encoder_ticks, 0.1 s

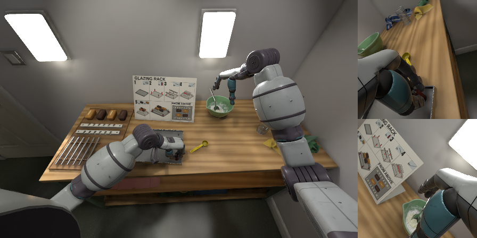R joints 50 22 -23 99 43 -91 -3, 741 -122 281, 0 0 -100, 82 57 0, 119, tips 21 -14 152, 30 130 154, 6 130 155. L joints 13 36 -28 124 45 -70 -11, 458 91 53, -1 -3 -100, -59 81 -2, 7, tips 21 -45 153, 34 -72 155, 9 -71 155. Torso joints 566. Base. Camera 110 13 726, 67 12 -73, 17 -99 0
2620,2295,1790,3170,2537,1009,2018,119,21,-14,152,30,130,154,6,130,155,2199,2457,1729,3464,2557,1246,1925,7,21,-45,153,34,-72,155,9,-71,155,566,0,0,2048

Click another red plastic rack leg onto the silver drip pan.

2620,2295,1790,3171,2537,1008,2019,119,21,-13,152,30,130,154,6,130,155,2201,2454,1725,3462,2554,1242,1927,0,23,-61,147,32,-64,152,8,-64,152,566,0,0,2048
